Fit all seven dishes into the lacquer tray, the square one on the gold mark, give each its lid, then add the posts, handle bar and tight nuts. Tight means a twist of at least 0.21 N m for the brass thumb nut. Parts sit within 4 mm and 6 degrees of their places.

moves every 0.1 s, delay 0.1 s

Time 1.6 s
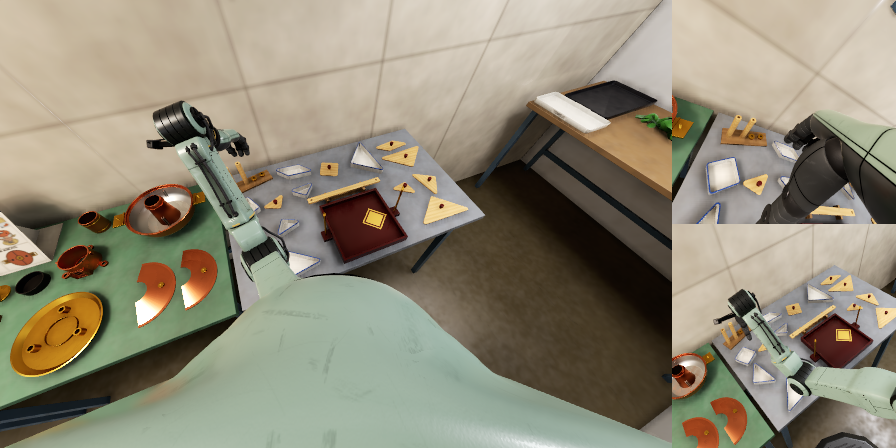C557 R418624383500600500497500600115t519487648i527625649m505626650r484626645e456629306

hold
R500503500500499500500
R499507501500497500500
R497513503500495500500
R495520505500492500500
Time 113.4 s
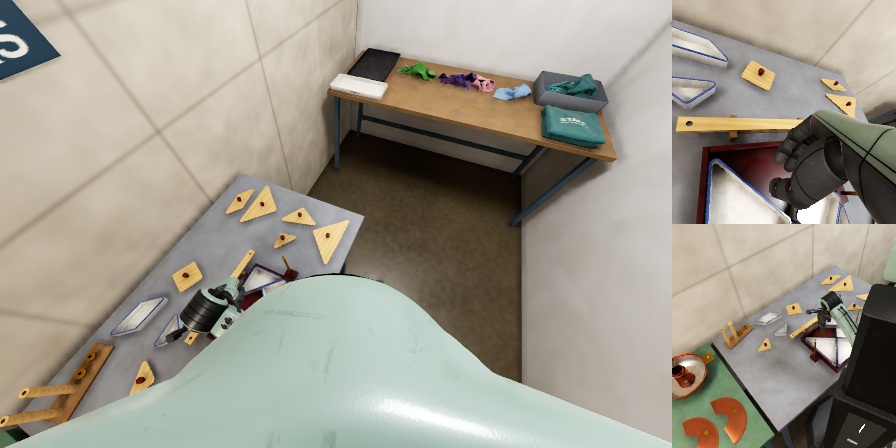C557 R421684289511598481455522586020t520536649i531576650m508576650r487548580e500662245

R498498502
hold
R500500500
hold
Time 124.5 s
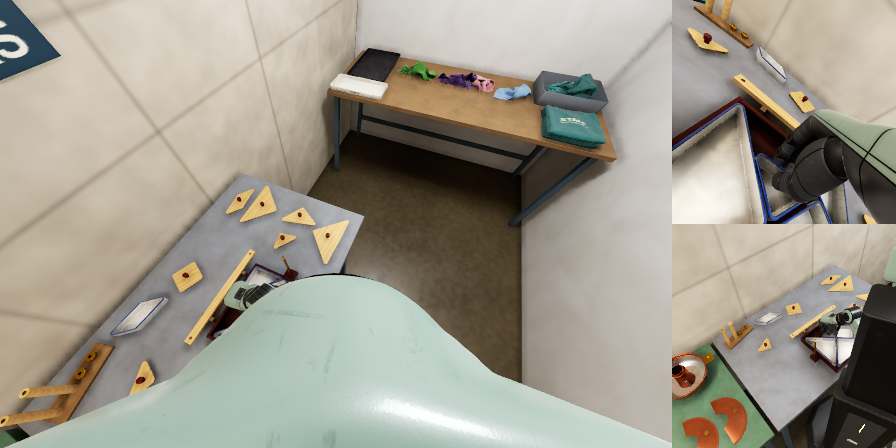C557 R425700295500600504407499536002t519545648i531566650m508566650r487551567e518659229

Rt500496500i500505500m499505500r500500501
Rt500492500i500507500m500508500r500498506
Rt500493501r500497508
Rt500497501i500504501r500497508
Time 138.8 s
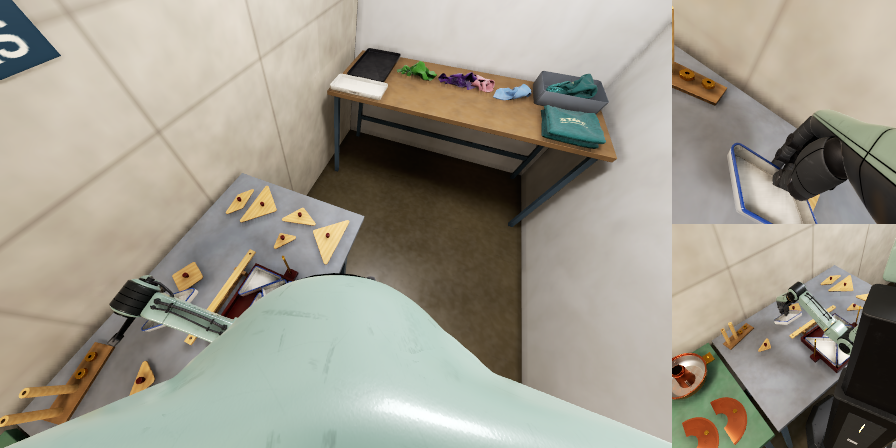C557 R363686294503600499411503545000t519547648i531563650m509564649r487551567e464654257

R549500499
R549500499499499499500
R548499500500499500500
R546498501
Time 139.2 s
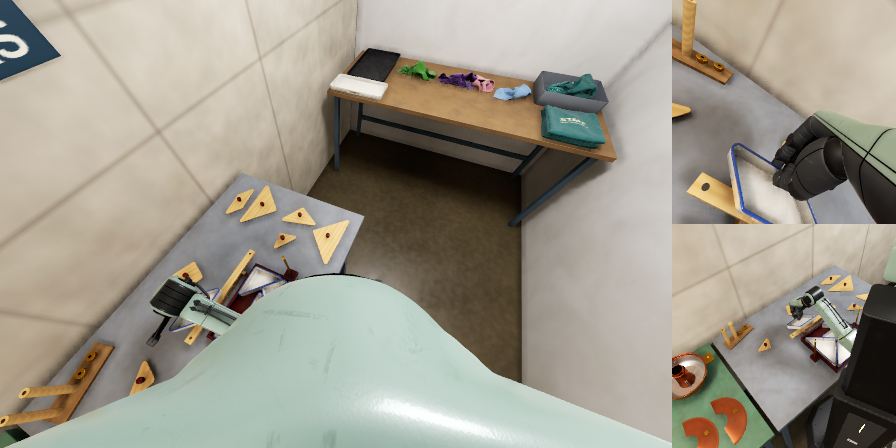C557 R384686294502600499410502544000t519547648i531563650m509564649r487551567e481660253

R544500500500499499500
R542502500
R536503501
R527503502
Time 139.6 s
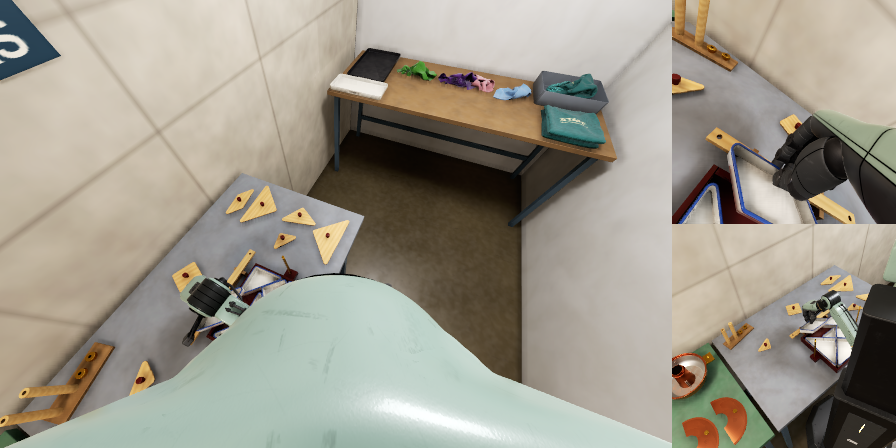C557 R402686294502600500410501543000t519547648i531563650m509564649r487551567e497662247

R516505502
R507506501
R503504500
R501501500
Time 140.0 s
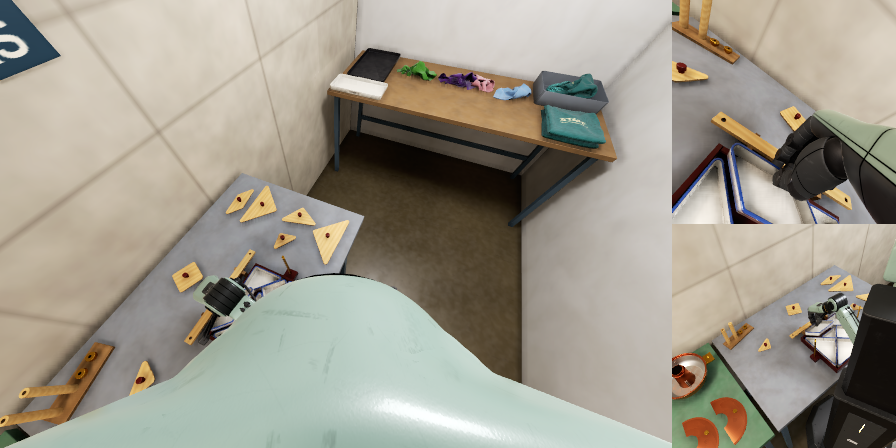C557 R408688295502600500410502543000t519547648i531563650m509564649r487551567e503662243

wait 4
R500500500
hold
R500500500
hold
hold
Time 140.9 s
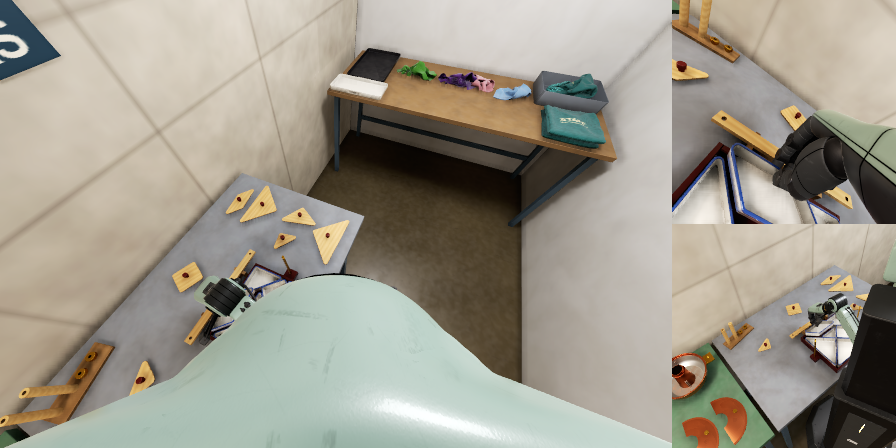C557 R408688295503600500410502543000t519547648i531563650m509564649r487551567e504662243

R501501501
R502504502500499499500
R502507501
R500509500
R500510500
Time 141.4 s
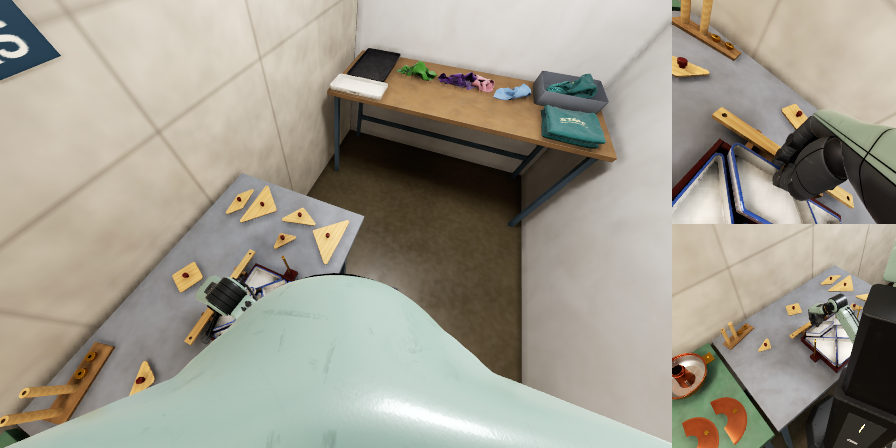C557 R409690295503600500410503543000t519547648i531563650m509564649r487551567e504662243

R500509500
R501507500501500501500
R501505500501500502500
R501504500501500502500
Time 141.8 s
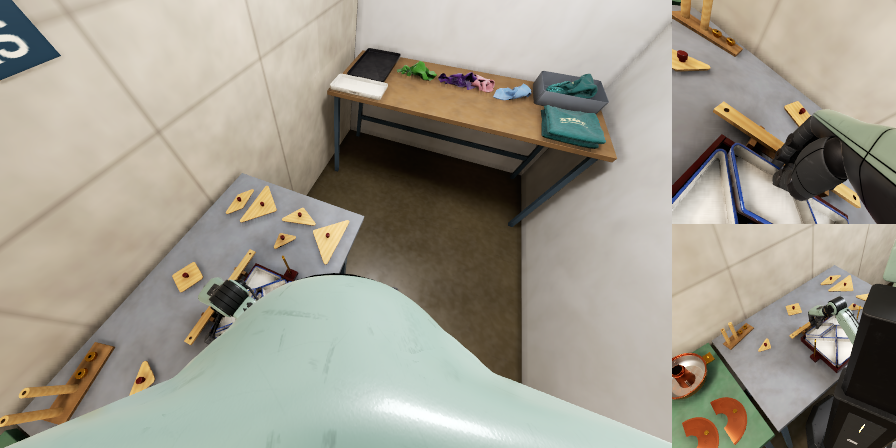C557 R409694295503600500410502543000t519547648i531563650m509564649r487551567e506662242

R501504500501500502500
hold
hold
hold
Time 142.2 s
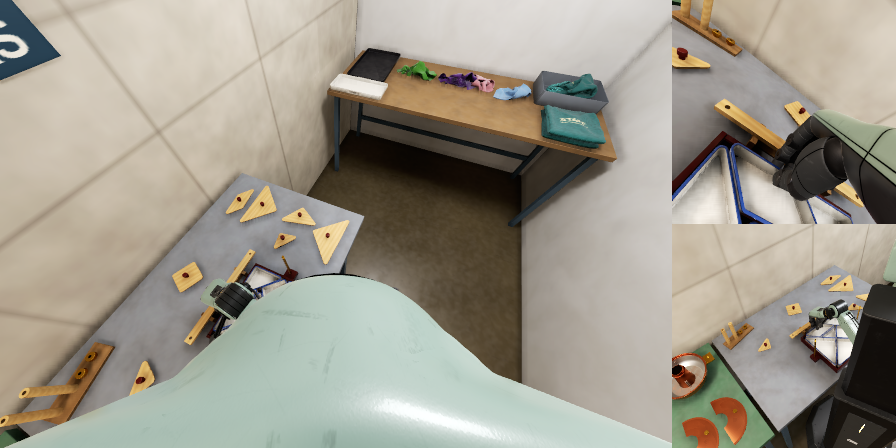C557 R409696295500600502409499542000t519547648i531563650m509564649r487551567e508661240

R500500500t504526489i497487495m498489495
Rt501509497i499496498m499496498
Rt500499500i500501500m501500500
Rm501501500
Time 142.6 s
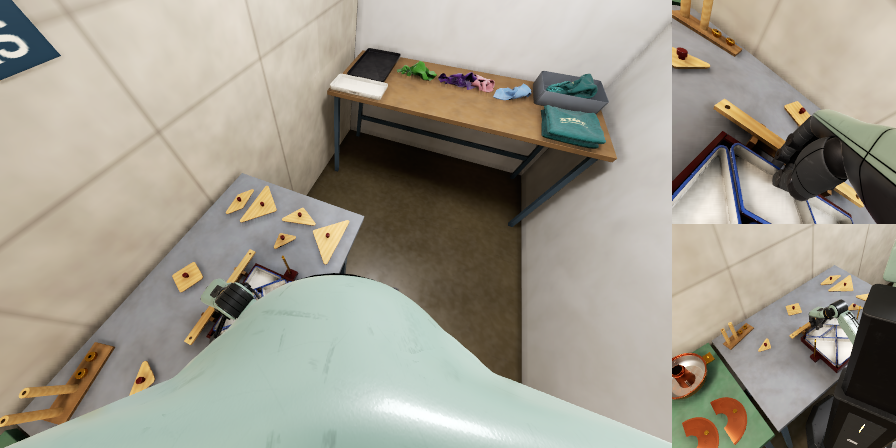C557 R409696295500600502409499543000t519546649i531564650m508565649r487551567e508661240

Ri500501500
Rt500500499m500501500
Rt500498499i500503499m500503499
Rt500494500i500509500m500508500r500499504
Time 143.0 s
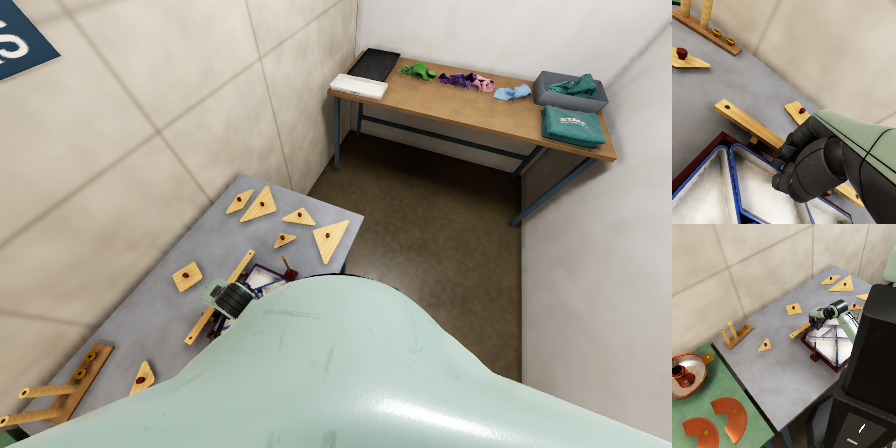C557 R409696295500600502409499543003t519544648i531565650m509566649r487551567e508661240

Ri500510499r500498506
Rt500497501i500506500m499504501r500499506
Ri500501500r500499507
Rr500499506
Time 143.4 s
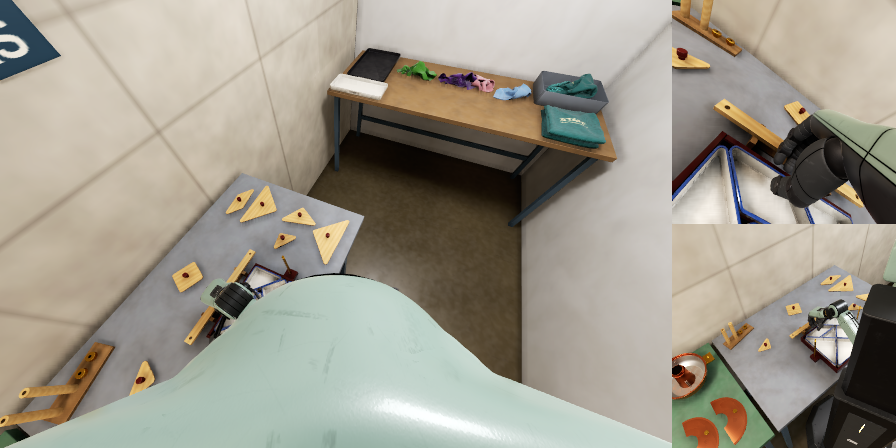C557 R409696295500600501409500543016t519539649i531575649m508574650r487550573e508661240

Rr500499505
hold
hold
R500498500r500500501
R500493500e502492499
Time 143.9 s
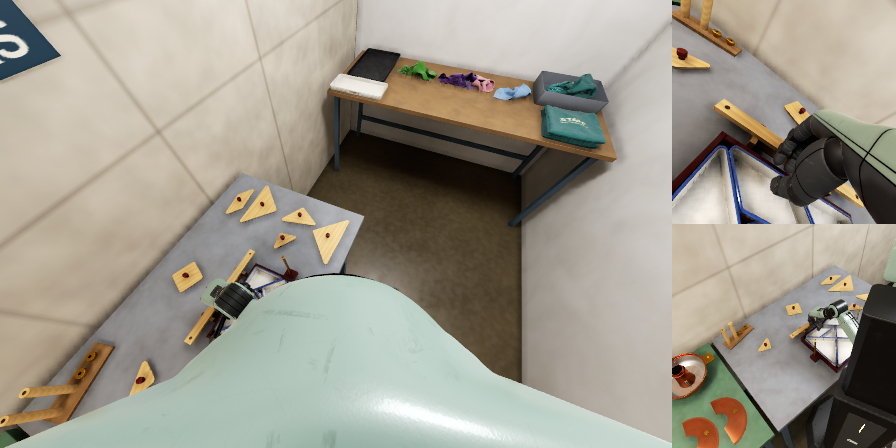C557 R409696295500600501409500543015t519539649i531574650m508573650r487548579e508661240

R500485500e502484499
R500478500e501479499
R500474500e500479500
R500474500e500479500
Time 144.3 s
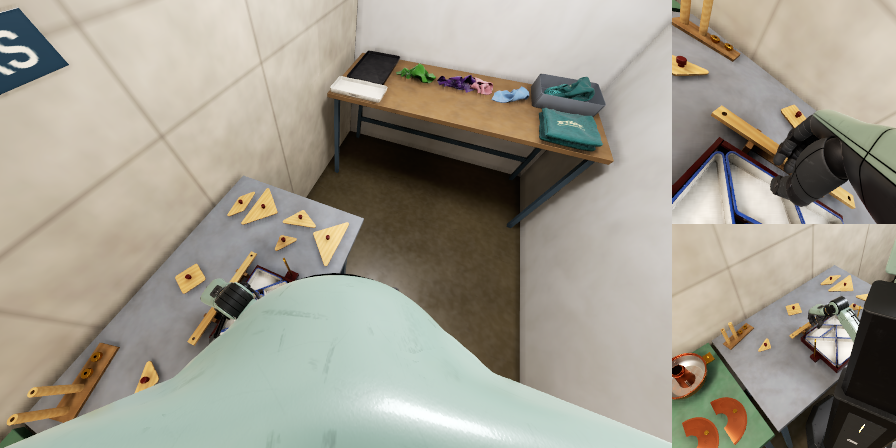C557 R409696295500600502409499543015t519539649i531574650m508573650r487548580e508660240

R500477500e501479500
R500479500e501479499
R500479500e501479500
R500479500e501479499
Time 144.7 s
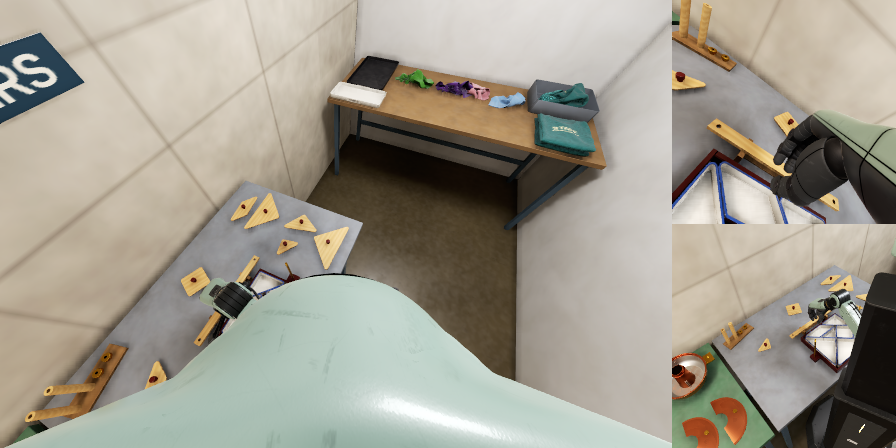C557 R409694295500600502410499543015t519539649i531574650m508573650r487548580e507661240

R500481500e502479499
R500487500e503480498
hold
hold
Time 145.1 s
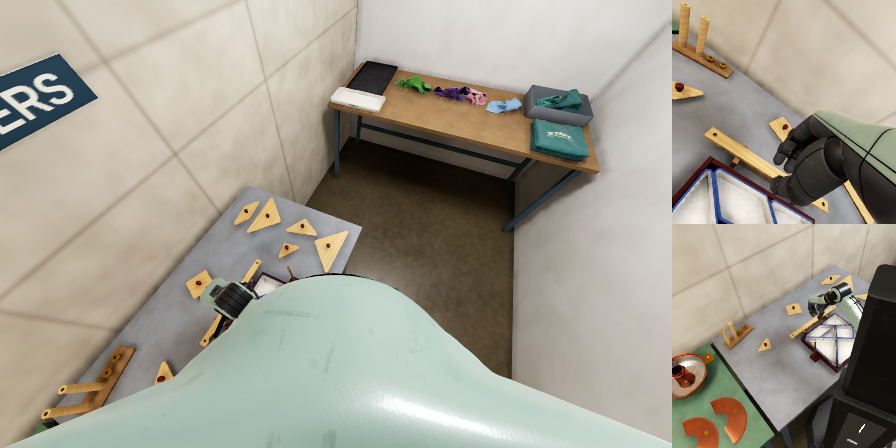C557 R409696295500600502409499543015t519539649i531574650m508573650r487548580e508661240

hold
hold
hold
R497500502500502500500t500498499i500501500m500501500
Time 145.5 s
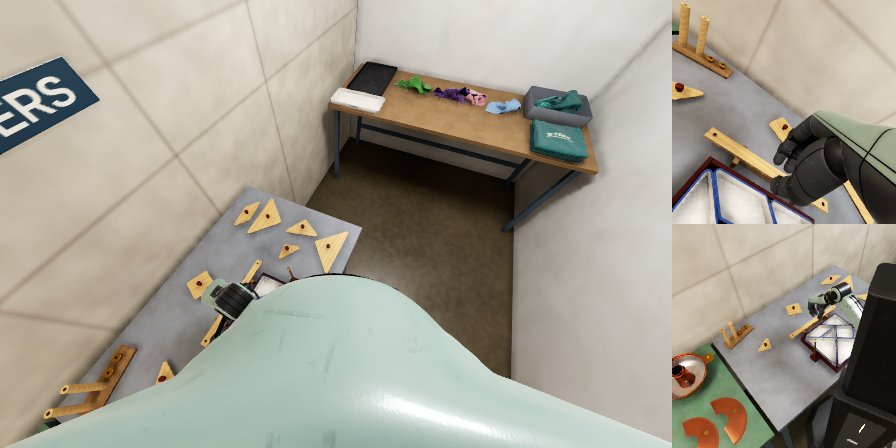C557 R409696295500600502409499543015t519539649i531574650m508573650r487548580e508661240

R493501505500504500500t500495499i500505500m500505500
R489503508501506500500t500492500i500508500m500508500
R484504510500508500500
R479506512500511500500
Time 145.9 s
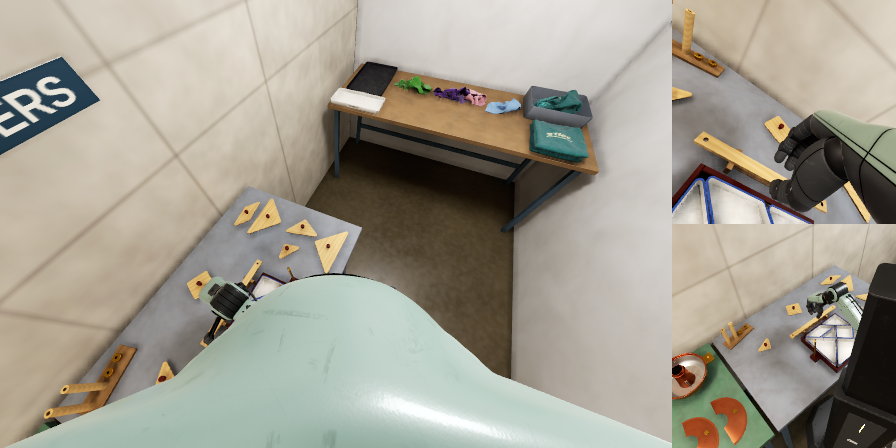C557 R406697298500600502413499549027t519533648i531580650m508580650r487548580e506662242

R475508514500513500500
R471508516500515501500
R468507517500516501500
R469508518501516500500
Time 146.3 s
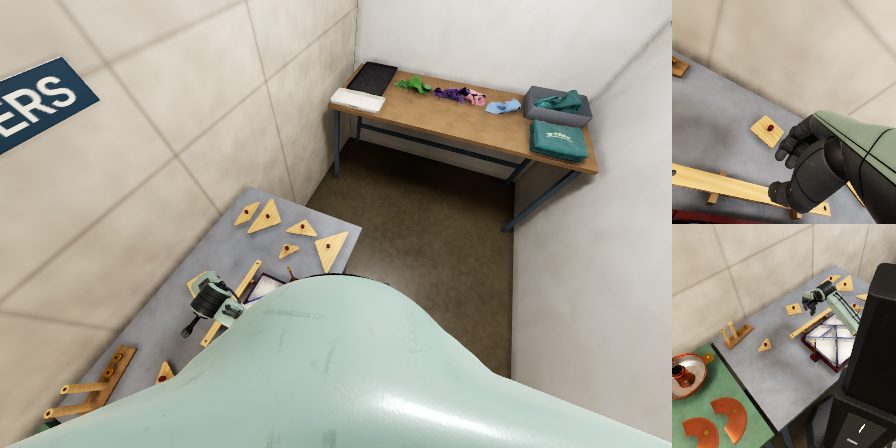C557 R394701304500600501425500566031t519531649i531582650m508582650r487548580e496662247

R470508519501516500500
R470509518500516500500
R470510516500516501500
R470509516501517501500
